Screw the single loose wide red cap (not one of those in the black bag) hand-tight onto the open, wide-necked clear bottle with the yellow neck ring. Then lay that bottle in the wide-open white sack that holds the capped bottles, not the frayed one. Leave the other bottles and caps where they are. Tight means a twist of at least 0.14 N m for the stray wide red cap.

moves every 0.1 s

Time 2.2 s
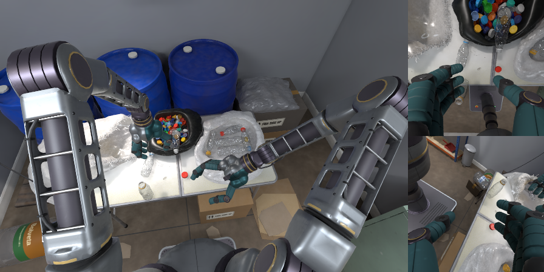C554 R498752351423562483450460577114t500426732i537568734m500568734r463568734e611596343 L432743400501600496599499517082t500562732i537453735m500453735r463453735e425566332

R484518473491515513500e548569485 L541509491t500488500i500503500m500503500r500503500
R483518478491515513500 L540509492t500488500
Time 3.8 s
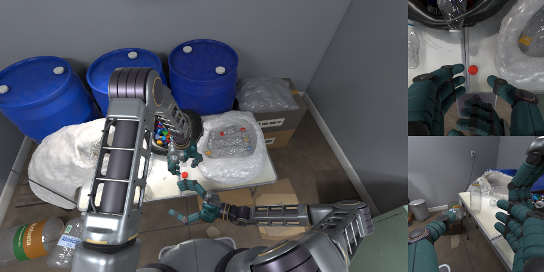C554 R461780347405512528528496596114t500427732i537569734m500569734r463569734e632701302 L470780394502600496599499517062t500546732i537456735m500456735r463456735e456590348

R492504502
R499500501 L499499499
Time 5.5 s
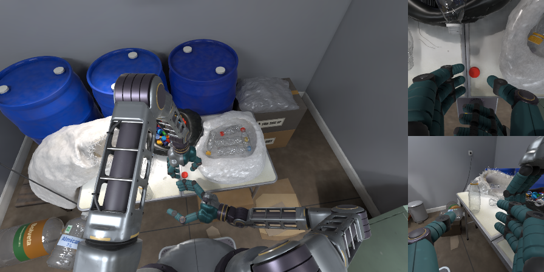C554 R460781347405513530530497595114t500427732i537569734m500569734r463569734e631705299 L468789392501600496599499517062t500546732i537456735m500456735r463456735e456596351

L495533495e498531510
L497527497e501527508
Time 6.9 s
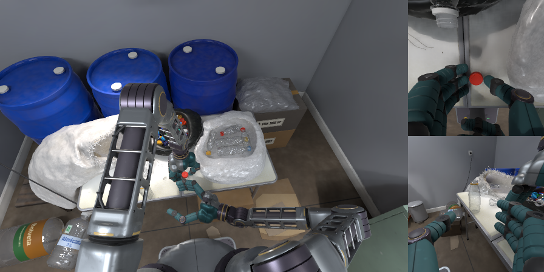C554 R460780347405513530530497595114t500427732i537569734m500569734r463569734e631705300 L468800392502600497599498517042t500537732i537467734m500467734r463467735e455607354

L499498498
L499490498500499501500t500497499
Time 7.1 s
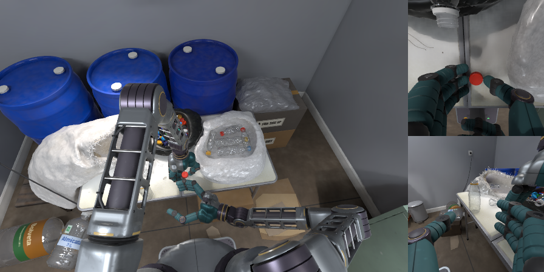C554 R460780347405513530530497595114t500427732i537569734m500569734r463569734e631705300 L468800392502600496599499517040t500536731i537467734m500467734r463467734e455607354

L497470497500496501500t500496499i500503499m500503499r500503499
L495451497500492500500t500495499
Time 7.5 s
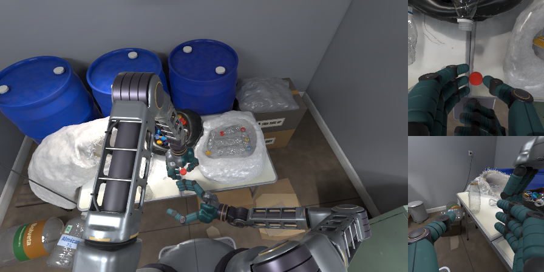C554 R460780347405513530530497595114t500427732i537569734m500569734r463569734e631704300 L466784391502600498596498527038t500533731i537470733m500467734r463470734e455592349

L487445489499481500500t500494499i500502500m500506499r500502500e492455480
L482450487498481500500i500503500r500502500e489460480
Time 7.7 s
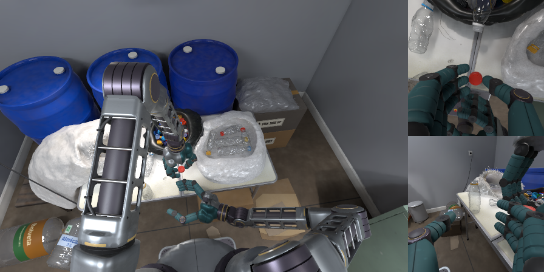C554 R460780347405513530530497595114t500427732i537569734m500569734r463569734e631704300 L464774389503600499592498540038t500533731i537471733m500467735r463471733e454582345

L482461487498481500500t500493498m500508498r500503499e491470484
L483473489498481500500t500493498i500503500m500510498r500503500e495480488
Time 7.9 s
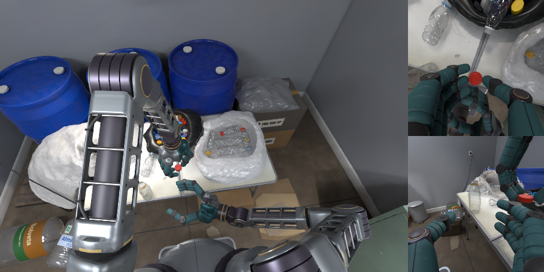C554 R460780347405513530530497595114t500427732i537569734m500569734r463569734e631704300 L461765387503600499586498551037t500532731i537472733m500466735r463472733e452575341

L484480489498481501500t500492498r500503500e498486491
L484481489499480501500t500491498i500503500e498486491
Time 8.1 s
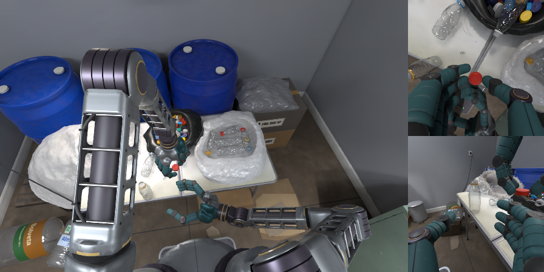C554 R460780347405513530530497595114t500427732i537569734m500569734r463569734e631704300 L458761385504600499578498563037t500532731i537474733m500467735r463474733e451571339

L482480488499480501500t500490497i500503499m500512497r500503499e498485490
L481480487499481500500i500503499m500513496e497485490
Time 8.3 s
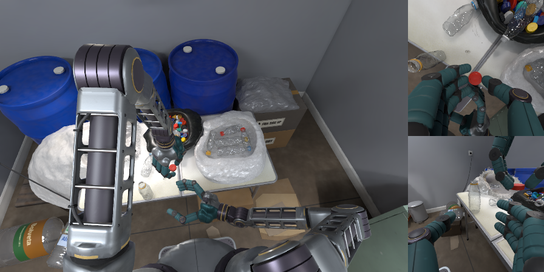C554 R460780347405513530530497595114t500427732i537569734m500569734r463569734e631704300 L455758383503600499568498573036t500530731i537475733m500466735r463475733e450567336

L480481487499481500500t500492498e496486490
L479481487499481500500t500493498r500501500
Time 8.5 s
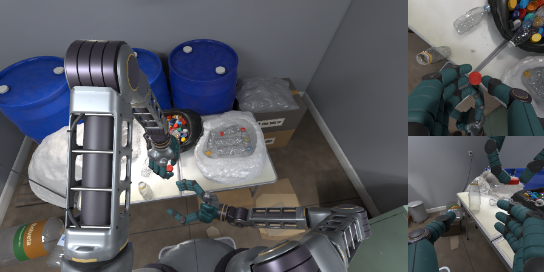C554 R460780347405513530530497595114t500427732i537569734m500569734r463569734e631704300 L451754381504600499558498582036t500530731i537477733m500466735r463477732e449564334

L479482487499480500500i500500501
L480484486499481500500m500512497r500500501
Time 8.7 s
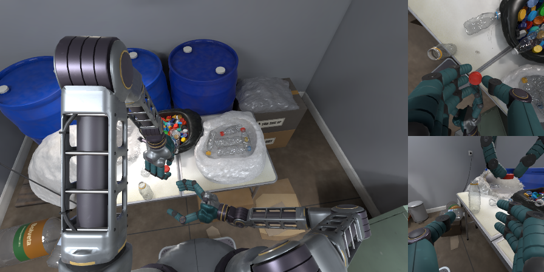C554 R460781347405513530530497595114t500427732i537569734m500569734r463569734e631704300 L447751379504600500545498589036t500531731i537477733m500466735r463477732e447561331

L480485486500481501500t500494499i500499501r500499501
L481486486499481501500t500495499i500499500m500510498
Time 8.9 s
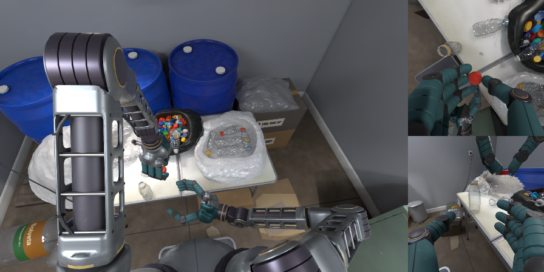C554 R460781347405513530530497595114t500427732i537569734m500569734r463569734e631704300 L444748376504600501533498594036t500531731i537476733m500466735r463476733e446558329

L480487486499480501500t500496499r500499500e508492492
L478488485499481500500t500496499i500498500m500508498r500498500e511493493
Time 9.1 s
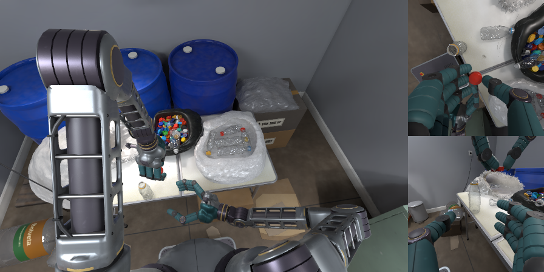C554 R460781347405513530530497595114t500427732i537569734m500569734r463569734e631704300 L440745374504600501519498598037t500532732i537476733m500467736r463476733e447555326

L470488480499481501500t500497499
L462488475499481501500i500498501r500498501
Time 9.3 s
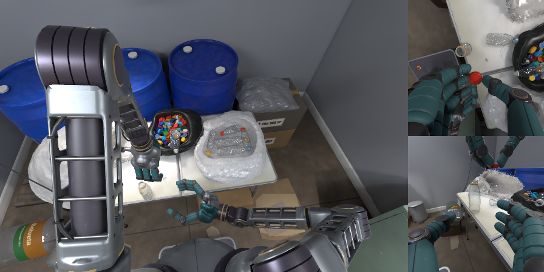C554 R460780347405513530530497595114t500427732i537569734m500569734r463569734e631704300 L434743371504600501506498600037t500532732i537475733m500467736r463475733e447553324

L461493473499483501500t500498499m500507498
L465499476500485500500t500497499i500499500m500509497e489499499
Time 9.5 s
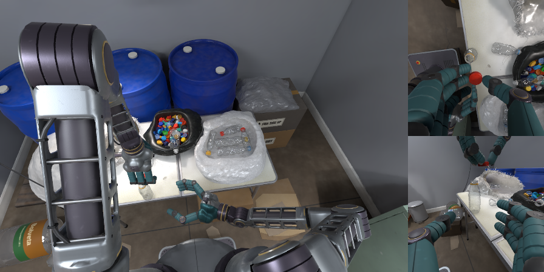C554 R460780347405513530530497595114t500427732i537569734m500569734r463569734e631704300 L426741366504600502493498600037t500532732i537474734m500467735r463474734e443551322

L473502481499487500500e494502502
R498499500 L479501486499490501500t500495499i500501500m500508498r500501500
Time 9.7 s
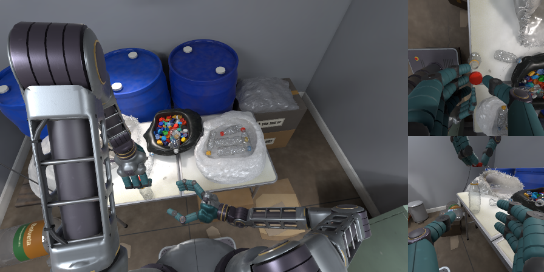C554 R460780347405513530530497595114t500427732i537569734m500569734r463569734e632704300 L421742362504600503483498599037t500533732i537474734m500468735r463473734e441551322

R489500502 L488499491499494501500t500494498i500501500m500508498
R478500505 Lt500493498r500502499
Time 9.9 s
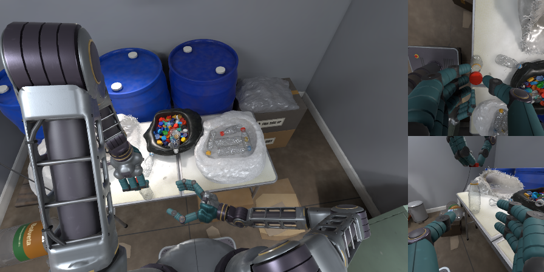C554 R459780348405513530530497595114t500427732i537569734m500569734r463569734e631705300 L418742360504600502478499598037t500533732i537474734m500468735r463474734e439550321

R466502508
R459504510 Lr500501500
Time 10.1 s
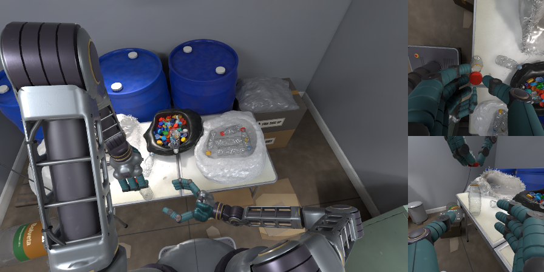C554 R452781350405512529529497596114t500427732i537569734m500569734r463569734e627710301 L418742360504600502478499597036t500533732i537474734m500468735r463475734e440550322

R455504511 L499499499t500495499
R454504511e466532500 Lr500499500
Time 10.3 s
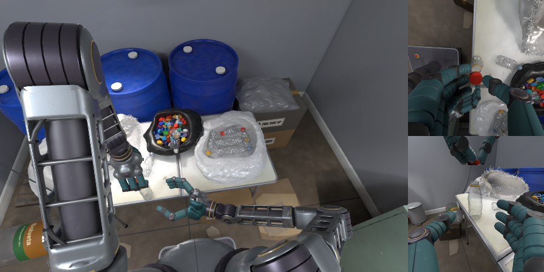C554 R443782352405512529529497596114t500427732i537569734m500569734r463569734e620715302 L418742360503600502478499597036t500532732i537474734m500468735r463475734e440551322

R454504511e464531499 Lm500507498
R456505511e464530497
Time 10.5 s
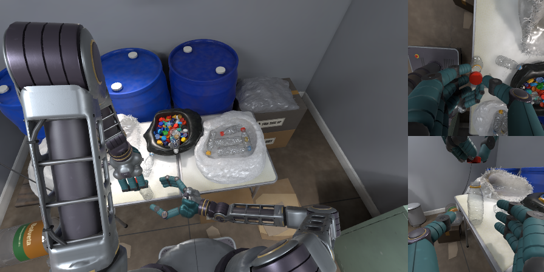C554 R434783354405512529529497596114t500427732i537569734m500569734r463569734e613721304 L418742360503600502478499598037t500533732i537474734m500468735r463475734e440551322

R462504510e468527495 Lt500496499i500499500
R469502507e474521495
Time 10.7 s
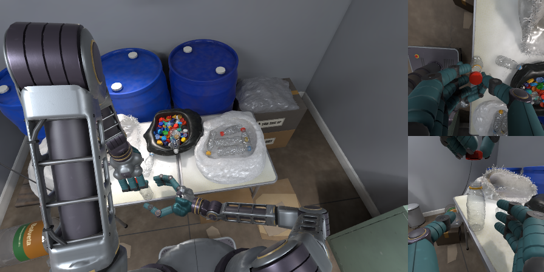C554 R426785357405512529529497596114t500427732i537569734m500569734r463569734e606726305 L418742360503600502478499598037t500533732i537474734m500468735r463474734e440551322

R479501504e482513499
R486500503e487506504
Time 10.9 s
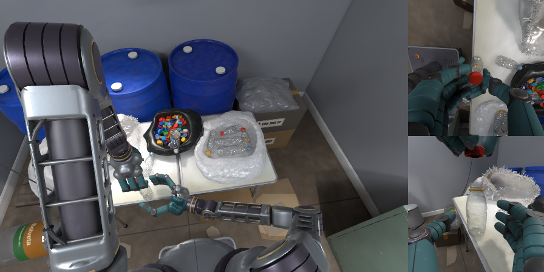C554 R421785358405512529529497596114t500427732i537569734m500569734r463569734e602728306 L418742360503600502478499598037t500533732i537474734m500468735r463474734e440551322

R494501502e494503503
Re497501500
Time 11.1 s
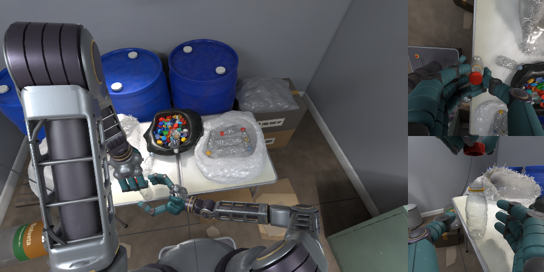C554 R419785358405512529529497596114t500427732i537569734m500569734r463569734e601728307 L418742360503600502478499598037t500533732i537474734m500468735r463474734e440551322

hold
hold
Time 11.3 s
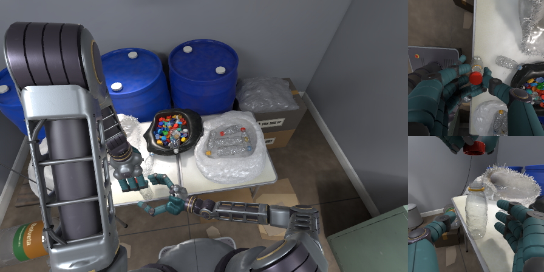C554 R419786358405513530530497595114t500427732i537569734m500569734r463569734e601728307 L418742360503600502478499598037t500533732i537474734m500468735r463474734e440551322

hold
hold
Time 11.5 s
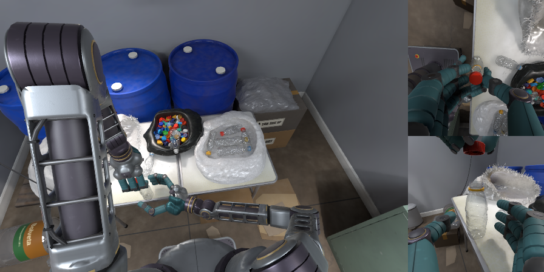C554 R419786358405513530530497595114t500427732i537569734m500569734r463569734e601729306 L418742360503600502478499598037t500533732i537474734m500468735r463474734e440551322

hold
R501498499 L501498499
L502499499
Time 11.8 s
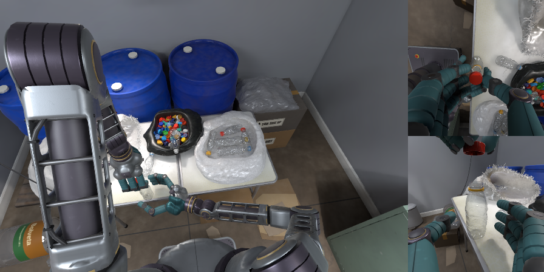C554 R419786358405513530530497595114t500427732i537569734m500569734r463569734e601729306 L418742360503600502478499598037t500533732i537474734m500468735r463474734e441551322

hold
hold
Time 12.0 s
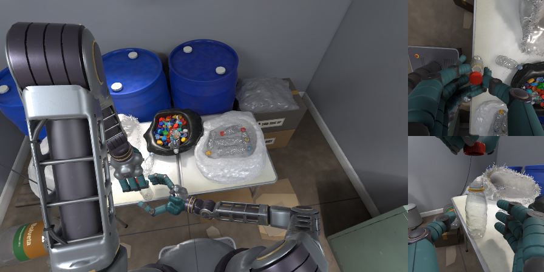C554 R419786358405513530530497595114t500427732i537569734m500569734r463569734e601729306 L418742360503600502478499598037t500533732i537474734m500468735r463474734e441551322

hold
Rt500503500i500497500m500497500r500497500 L500502500
Rt500508500i500491500m500491500r500491500 L500506500
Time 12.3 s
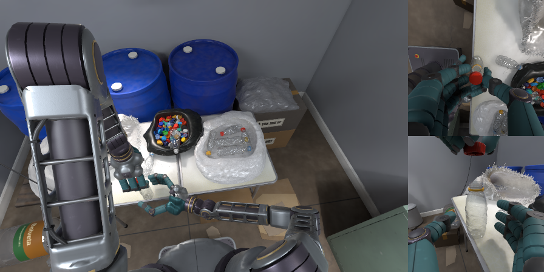C554 R419786358405513530530497595114t500427732i537569734m500569734r463569734e601728306 L418743360503600502478499598037t500533732i537474734m500468735r463474734e441551322

Rt500512500i500488500m500488500r500488500 L500510500
Rt500512500i500488500m500488500r500488500 L500512499
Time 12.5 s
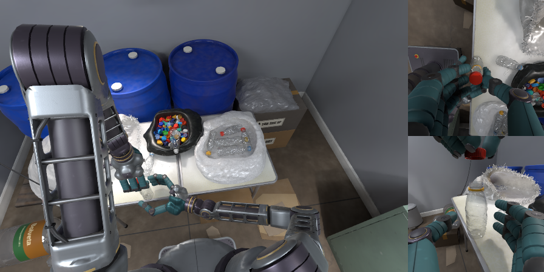C554 R419786358405513530530497595101t500433732i537562734m500562734r463562734e601729306 L418745360503600502478499598037t500533732i537474734m500468735r463474734e440553324

Rt500512500i500488500m500488500r500488500 L500512499
Rt500512500i500488500m500488500r500488500 L501510499
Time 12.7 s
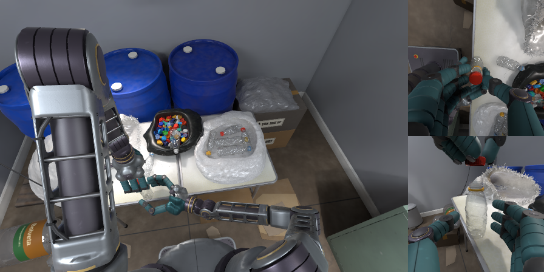C554 R419786358405513530530497595087t500440732i537555734m500555734r463555734e601729306 L418748360503600501478499598037t500533732i537474734m500468735r463474734e439555326

Rt500512500i500488500m500488500r500488500 L500508499
Rt500512500i500488500m500488500r500488500 L500506499
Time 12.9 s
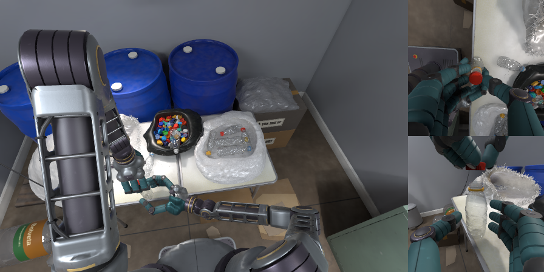C554 R419786358405513530530497595073t500447732i537548734m500548734r463548734e601729306 L418750360503600501478499598037t500533732i537474734m500468735r463474734e439556327

Rt500512500i500488500m500488500r500488500
Rt500512500i500488500m500488500r500488500
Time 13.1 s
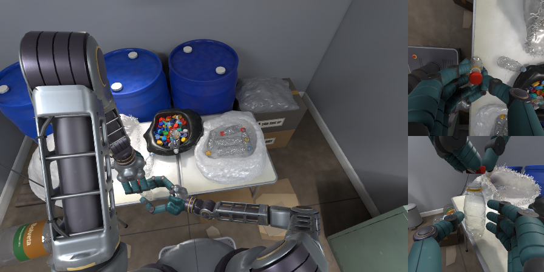C554 R419786358405513530530497595060t500453732i537541734m500542735r463541735e601729306 L418751361503600502478499598037t500533732i537474734m500468735r463474734e438557328

Rt500500499i500488500m500501500r500499500
Rt500504498i500500499m500499499r500499499
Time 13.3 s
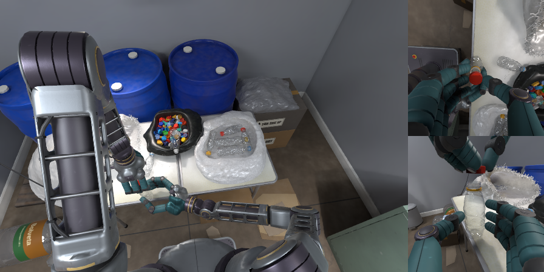C554 R419786358405513530530497595059t500453733i537537735m500540735r463539735e601729306 L418751361503600502478499598037t500533732i537474734m500468735r463474734e438557328

Rt500510497i500500498m500497498r500498498
Rt500516496i500498498m500493498r500494498 L499502499
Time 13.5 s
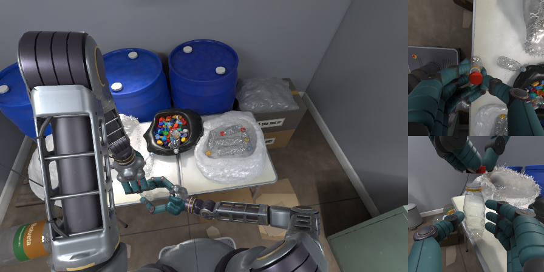C554 R419786358405513530530497595059t500453732i537538735m500541734r463539734e601729306 L418751361503600502478499598037t500533732i537474734m500468735r463474734e438557328

Rt500515497i500495499 L497508498
Ri500494499 L497513497
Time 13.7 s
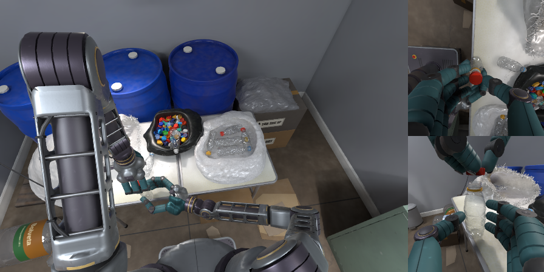C554 R419786358405513530530497595057t500455731i537539734m500541734r463539734e601729306 L418752361503600502478499598037t500533732i537474734m500468735r463474734e437558329

Rm500492498 L498513498
Ri500493498 L500510500
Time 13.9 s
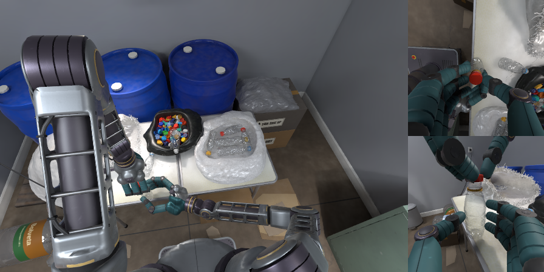C554 R419786358405513530530497595057t500456731i537539734m500541734r463539734e601729306 L417756360503600501478499598037t500533732i537474734m500468735r463474734e435561330

L500507500
L500504499501512500500
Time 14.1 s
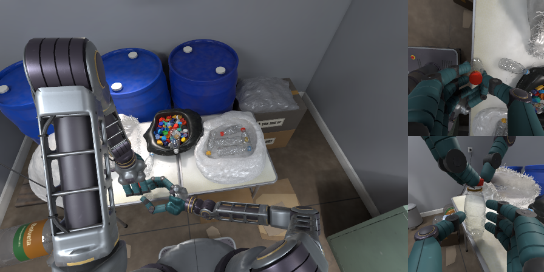C554 R419786358405513530530497595057t500456731i537539734m500541734r463539734e601729306 L417757360503600501478499598036t500532732i537474734m500468735r463474734e435562332

L500501499501533500500
L500500500500550500500
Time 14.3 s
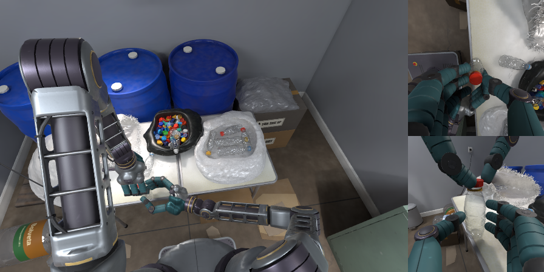C554 R419786358405513530530497595057t500456732i537539734m500541734r463539734e601729306 L417758360503600502497498600036t500532732i537474734m500468735r463474734e432562331

L501500500500556500500
L501500500500557500500t500495498m500508498
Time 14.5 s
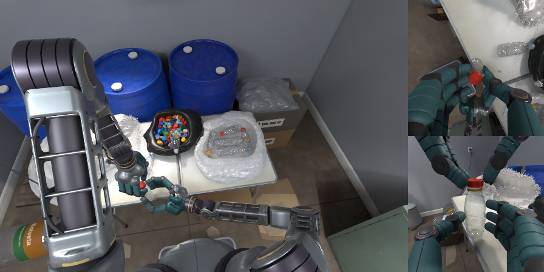C554 R419786359406513530530497595057t500456732i537539734m500541734r463539734e601729306 L418758360503600500535499594036t500532732i537474734m500468735r463474734e429562331

L501500500500557499500i500501499
L500500500499557500500i500501500e480504498
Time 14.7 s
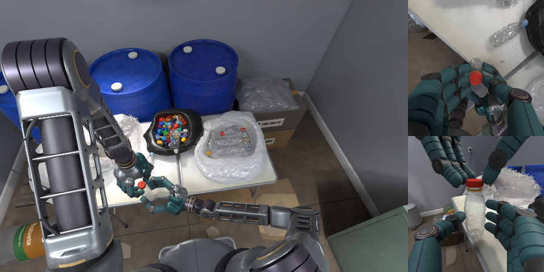C554 R419786358406513530530497595057t500456732i537539734m500541734r463539734e601729306 L418758359503600499569499572036t500532731i537474734m500468735r463474734e426562330

L500501500499556500500t500495499i500501500m500509498r500501500
L501500500500556500500t500494499i500501500
